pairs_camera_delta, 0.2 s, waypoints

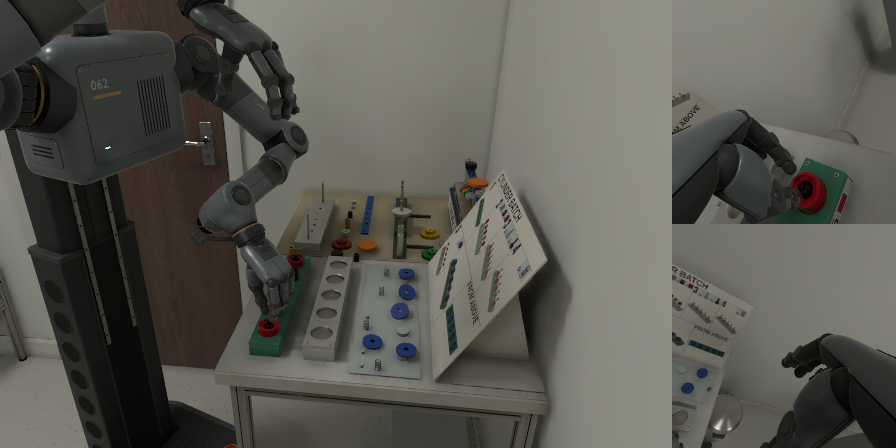R -118 -174 726, 0 90 43, 89 19 -41, 96, tips 17 -13 122, 29 106 123, 6 107 125, -18 107 121. L -126 167 976, 5 92 38, -75 -22 63, 5, tips 16 -31 124, 25 -61 126, 6 -44 69, -13 -41 61. Base. Camera 645, 0 -90 -43

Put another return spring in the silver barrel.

R: position x=+0 y=+0 z=+0 rotation rx=-0.1 ry=+0.0 rz=-0.1 thumb thumb_x=+0 thumb_y=+0 thumb_z=+0 | L: position x=+13 y=-10 z=-2 rotation rx=+0.1 ry=+0.0 rz=+0.0 grip=+5 thumb thumb_x=+0 thumb_y=+3 thumb_z=+0 index index_x=+0 index_y=-4 index_z=-1 middle middle_x=+0 middle_y=+0 middle_z=+4 ring ring_x=+0 ring_y=+1 ring_z=+4 | base forward=+0 left=+0 turn_left=+0.0
